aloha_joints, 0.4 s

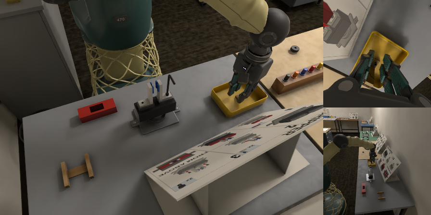R joints 134 -15 45 78 -26 -62 123, 711 282 55, 0 0 -100, -93 -38 0, 26. Torso joints 465. Camera 1069 -88 601, -55 17 -81, 30 96 0
[2.334, -0.254, 0.781, 1.357, -0.454, -1.074, 2.142, 0.23, 0.465]

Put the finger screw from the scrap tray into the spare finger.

[2.332, -0.254, 0.780, 1.361, -0.458, -1.068, 2.143, 0.23, 0.464]
